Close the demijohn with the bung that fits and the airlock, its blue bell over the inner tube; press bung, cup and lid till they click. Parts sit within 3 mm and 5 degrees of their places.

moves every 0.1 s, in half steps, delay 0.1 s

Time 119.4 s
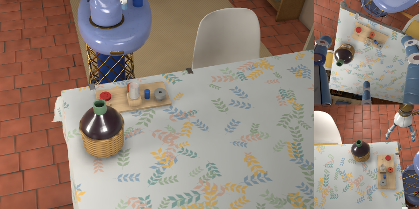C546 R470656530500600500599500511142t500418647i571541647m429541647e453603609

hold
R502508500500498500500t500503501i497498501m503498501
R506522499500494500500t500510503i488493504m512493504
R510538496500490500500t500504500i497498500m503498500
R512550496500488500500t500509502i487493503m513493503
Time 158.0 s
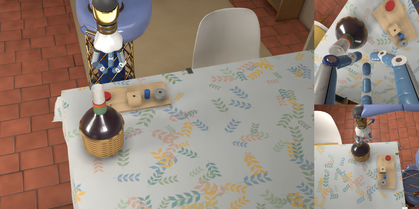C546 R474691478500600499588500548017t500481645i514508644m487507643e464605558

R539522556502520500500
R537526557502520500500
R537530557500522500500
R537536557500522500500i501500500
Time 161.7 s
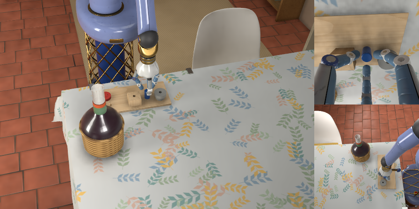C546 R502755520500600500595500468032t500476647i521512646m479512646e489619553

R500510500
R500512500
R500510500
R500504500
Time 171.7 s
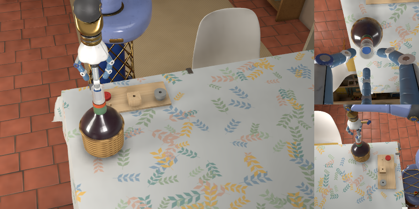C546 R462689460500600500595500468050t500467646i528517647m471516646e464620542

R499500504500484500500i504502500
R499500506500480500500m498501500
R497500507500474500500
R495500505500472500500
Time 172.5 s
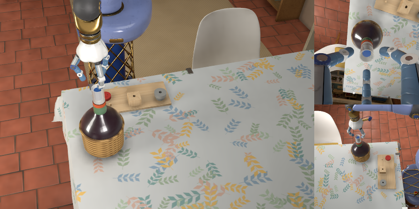C546 R461689463500600500600500503059t500462646i533519647m467519646e462617544

R495500509502466500500
R497500509502466500500
R495498507500466500500
R495498507500468500500
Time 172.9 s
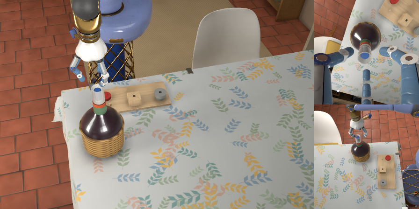C546 R460689464500600501596500527059t500462646i533519647m467519646e460616545

R497500507500470500500
R499500506500472500500
R499498506500474500500e503494506
R497498507500478500500
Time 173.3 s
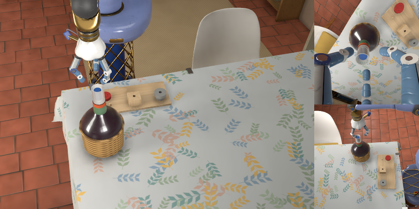C546 R459689466500600500588500548059t500462646i533519647m467519646e459614546

R497500505500482500500
R496500503500484500500
hold
hold
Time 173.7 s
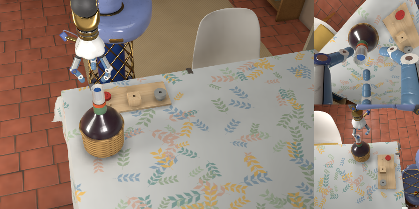C546 R459689466500600500581500559059t500462646i533519647m467519646e459613547

hold
R500502512
R500502524
R500502536
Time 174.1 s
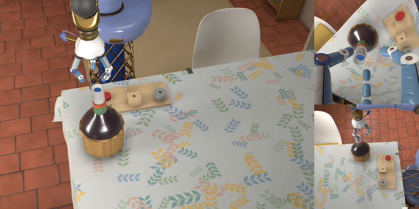C546 R459689468500600500581500559059t500462646i533519647m467519646e459611549

R501504542
R499508547
R500510551
R501512555
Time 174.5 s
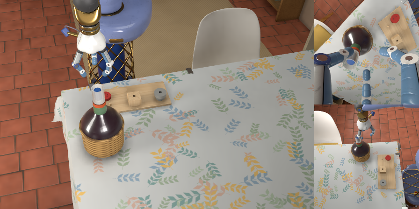C546 R459691477500600500581500559059t500462646i533519647m467519646e459605557

R499514559
R500520563
R498528563
R500538561
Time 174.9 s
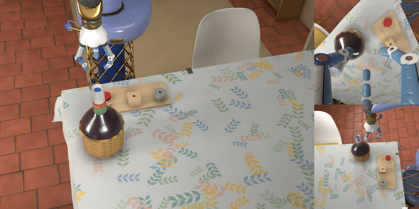C546 R459695489500600500581500559059t500462646i533519647m467519646e458599565

R499544559
R499550555
R497554555
R498560551
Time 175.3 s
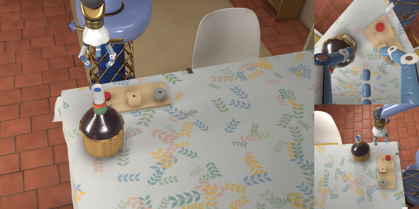C546 R458705502500600500581500559059t500462646i533519647m467519646e458596570

R500562549
R499566545
R498566541
R499568535
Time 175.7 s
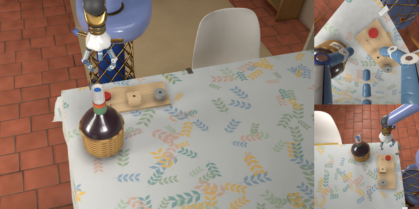C546 R458718512500600500581500559059t500462646i533519647m467519646e458597568

R500568528e509520468
R502568522
R501568516
R500564510
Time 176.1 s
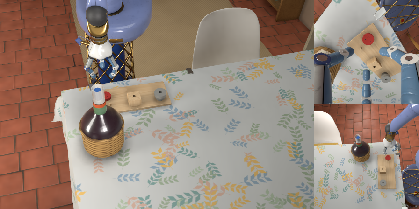C546 R458733517500600500581500559059t500462646i533519647m467519646e459603560

R499560506
R499556504
R500554502
R500548500
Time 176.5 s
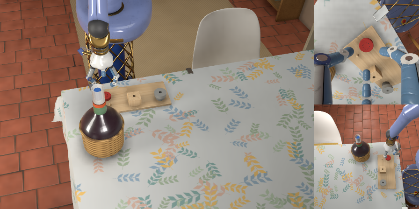C546 R458746518500600501581500559059t500462646i533519647m467519646e459610551

R500542500
R500536500
R500528500
R500516500
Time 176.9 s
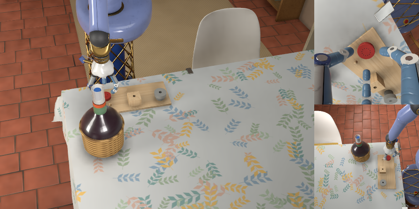C546 R458755518500600501581500559059t500462646i533519647m467519646e459616545

hold
hold
hold
R500500500t500501500i498499500m502499500
R500504500t500505499i493496498m506497499
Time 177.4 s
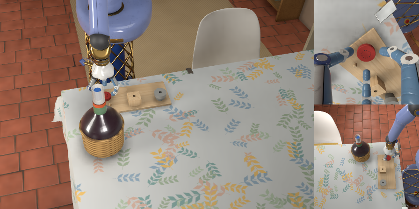C546 R458756518500600500581500559059t500462646i533519647m467519646e459616545

R500508500t500501500i498499500m501499500
R500512500t500505499i494497499m506497499
R500512500500500498500t500499501i502501501m499501501
R500512500
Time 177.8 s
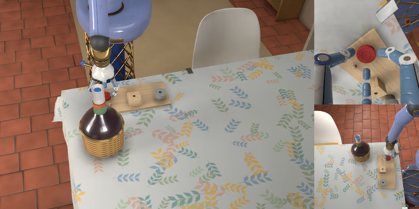C546 R458758518500600500581500559049t500467646i528516646m472516646e458618543

R500512500
R500510500
R500510500
R500512498
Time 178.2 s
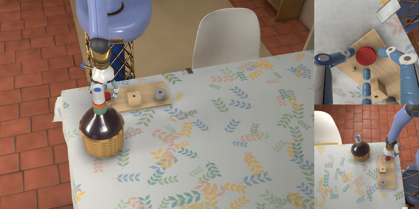C546 R458761518501600500581499559054t500465647i530517647m470518647e458620542

R500512498
R500510498
R498506500
hold
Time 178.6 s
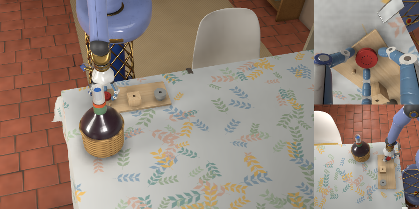C546 R458763518501600500581499559054t500465647i530517647m470518647e457622540

R500502502
hold
R500500500
Ri500501500
hold
Rm499500500
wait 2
Rt500503500i498499500m502499500
Rt500509500i493496500m507496500
Rt500504499i496498499m504498499
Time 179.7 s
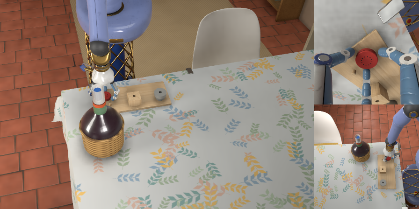C546 R458763518501600500581499559052t500466647i530517647m470517647e457622540

Rt500512496i485491495m515491495
Rt500519492i476486488m524486488
Rt500522491i474485486m527485486
hold
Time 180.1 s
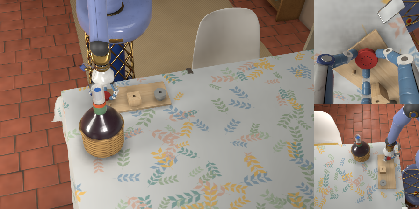C546 R458763518501600500581499559040t500472646i525514646m475514646e457622540

Rt500520492i475486487
hold
Rt500519492
hold
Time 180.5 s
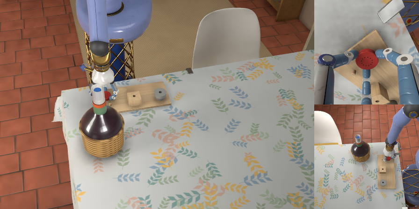C546 R458763518501600500581499559040t500473646i524514645m475514646e457622540

hold
R500488500
R500476502
R500466502
R500462500
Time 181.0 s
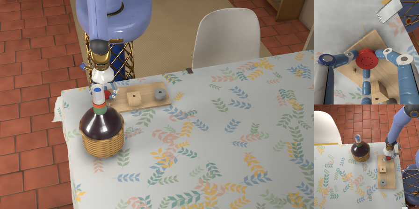C546 R458760518501600500581500559040t500473646i524514645m475514646e457618543

R500456500
R498452498
R500448498
R500444498
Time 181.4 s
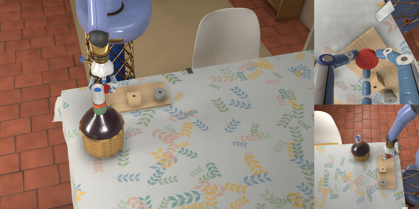C546 R458750518501600500581500559040t500473646i524514645m475514646e457611550

R499440496
R499438494
R501434492
R500432490
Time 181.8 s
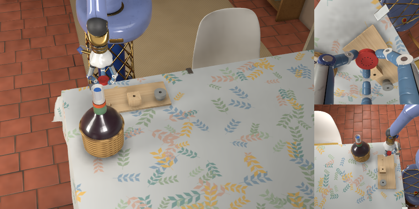C546 R458737517501600500581500559040t500473646i524514645m475514646e457603559

R500430488
R499428484
R499426480e504478540
R500426478
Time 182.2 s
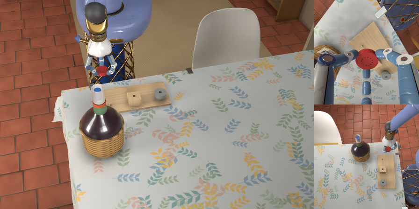C546 R458722514501600500581500559039t500473646i524514645m475514646e457597569

R501428471
R502428463i474487487
R503434457
R505438453
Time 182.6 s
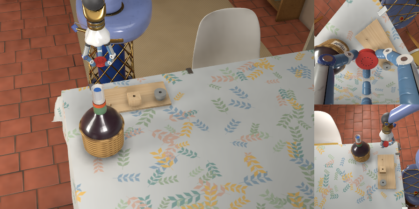C546 R458707508501600500581500559039t500473646i524514645m475514646e457595573

R503442445
R503448441
R504456437500498500500
R504462437
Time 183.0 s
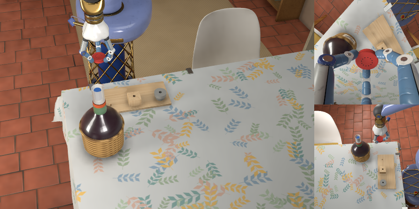C546 R459695496501600500581499559039t500473646i524514645m475514646e457597569

R504466435
R504472435
R504482435
R506488434i475486487m527487486
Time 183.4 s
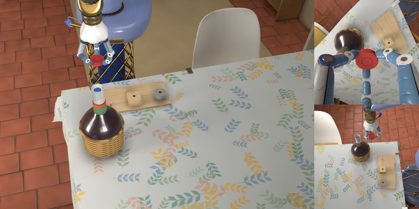C546 R460688482500600501580499559039t500473646i524514645m475514646e457603559

R504496439
R505500442
R504502447
R504504451
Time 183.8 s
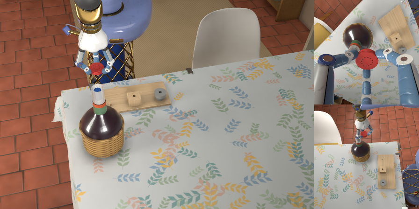C546 R461687470500600501580499559039t500473646i524514645m475514646e458612549

R503508457
R504512463
R502518475
R502522488
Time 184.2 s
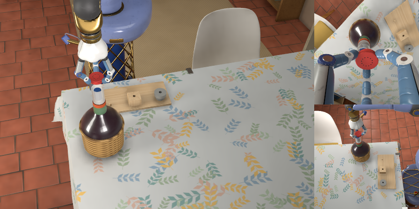C546 R462689461500600501581499559039t500473646i524514645m475514646e458620542

R499516496
hold
hold
hold
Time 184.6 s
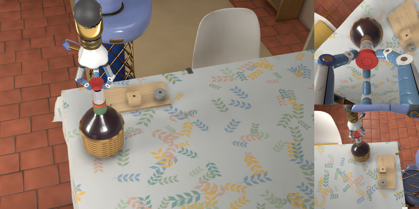C546 R462692460501600500580499559039t500473646i524514645m475514646e458621541

R500500500498500500500
R500502502494500499500
R498504502494500499500
R498504502496500499500
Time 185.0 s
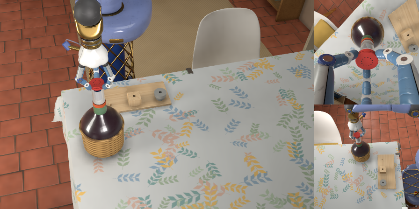C546 R462692460501600497580501559039t500473646i524514645m475514646e458619543

R500506500
R500508500
R500508500
R500508500
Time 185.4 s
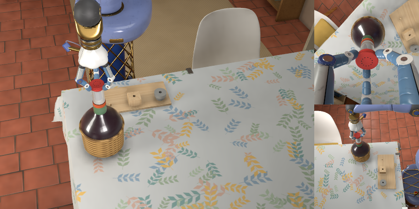C546 R462694460501600497580501559039t500473646i524514645m475514646e458618543

R500508500
R500510500
R500510500
R500508500
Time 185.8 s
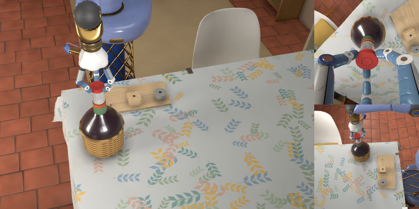C546 R462696460501600497580501559039t500473646i524514645m475514646e458619543

R500508500
R498508500
R498508500
hold
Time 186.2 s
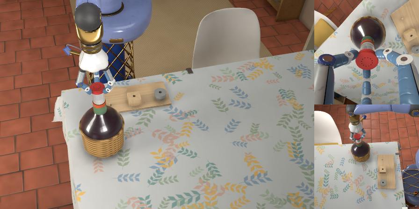C546 R462697460501600496580501559039t500473645i524514645m475514646e457619542

R500500500
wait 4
Ri474487487
hold
R500504500
R500506500
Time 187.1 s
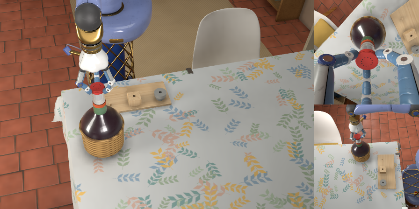C546 R462697460501600496580501559039t500473645i524514645m475514646e458619542

R500508500
hold
R500510500
hold
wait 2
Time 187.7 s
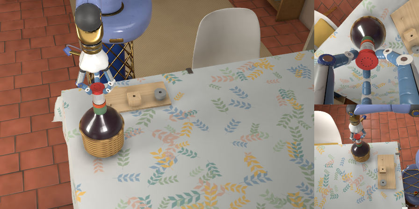C546 R462697460501600496580501559039t500473645i524514645m475514646e458619542

hold
R500502500
hold
R498504500
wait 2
R500502500
R500500500
R500498500
hold
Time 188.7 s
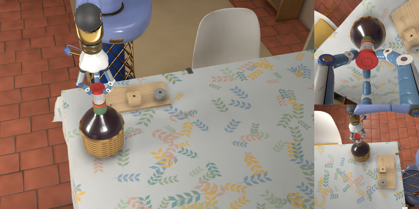C546 R462697460501600497580501559039t500473645i524514645m475514646e458619542

R498498500
hold
hold
hold
hold
R500496500
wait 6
Rt500509497i486493495m515493494
Rt500501500i499500500m501500500
Rt500499500i501500500m499500500
Rt500499500i501501500m499501500
Rt500498500i501500500m499501500
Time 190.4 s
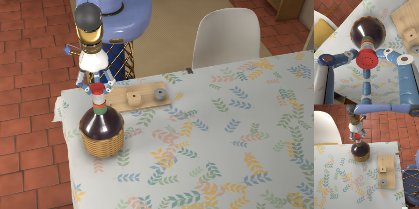C546 R462697460501600496581501559045t500471646i526516646m473516646e457619542

Rt500498500i502501500m499501500
Rt500491500i508504500m493504500
Rt500491500
Rt500493500
hold
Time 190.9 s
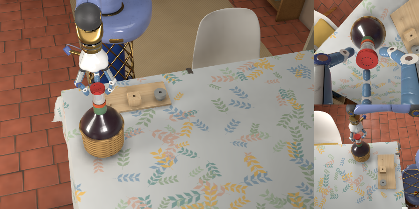C546 R462697460501600496580501559061t500462646i533520646m466519646e457619542

hold
Rt500499500
R498494500t500496500i503501500m497502500
R498486500500502500500
R500478502t500495500i505503500m495503500
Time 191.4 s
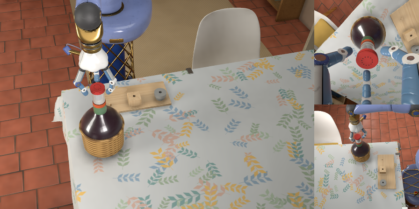C546 R462695460501600496581501559067t500458646i536520646m464521646e457619543

R500470502502502500500
R500464502t500495500i505503500m496502500
R499462504502502500500m497502500
R498462514500504502500t500495500i504502500m496502500
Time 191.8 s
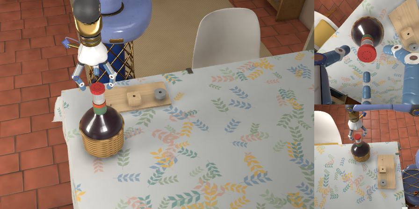C546 R462689461501600497582500558078t500453646i541524646m460523646e457618544

R496464527t500496500i504502500m496502500
R496468539502502500500t500495500i504502500m496502500
R493476546502502500500t500496500i504502500m496502500
R493480548502504500500t500496500i504502500m496502500
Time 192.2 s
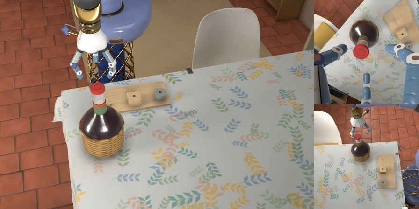C546 R461682468501600497583501556088t500448646i545526646m455526646e457610551

R494482550502504502500t500496500i504503500m495503500
R494484550502504502500t500496500i504502500
R496486549t500495500i504503500m496503500
R495486547504502499500m497502500
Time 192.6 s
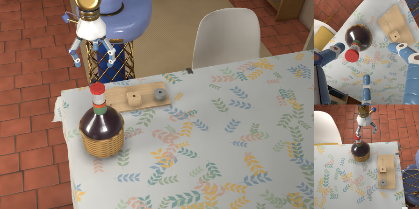C546 R460679478500600498584501554098t500443646i550528646m451529647e456602560

R495488543504502499500t500495500i504503500m495503500
R494490539502504500500i503502500m497502500
R496490535t500495500i505503500m495503500
R497490531502502500500t500498500i503501500m498501500
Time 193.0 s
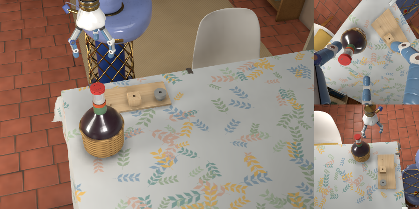C546 R458677487500600499585500552109t500437646i554531647m446531647e456598568

R496492525t500495500i505503500m495503500
R497496517i504502500m496502500
R499498508502500502500
hold
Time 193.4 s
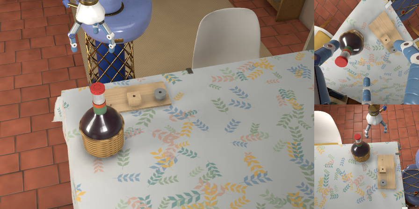C546 R458676491500600500586500552119t500433646i558534647m442534647e456596571

hold
hold
hold
hold
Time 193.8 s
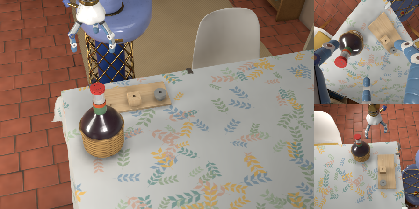C546 R458676491500600500586500552119t500432646i559534647m441534647e456596570

hold
hold
hold
hold
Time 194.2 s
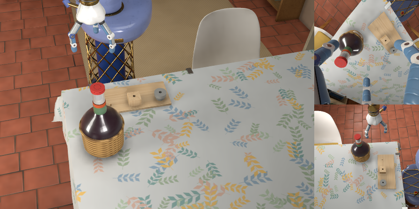C546 R458676491500600500586500552119t500432646i559534647m441534647e456596570

hold
hold
hold
hold
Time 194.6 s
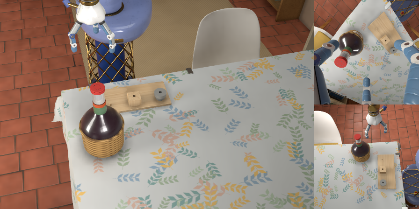C546 R458676491500600500586500552119t500432646i559534647m441534647e456596570

done
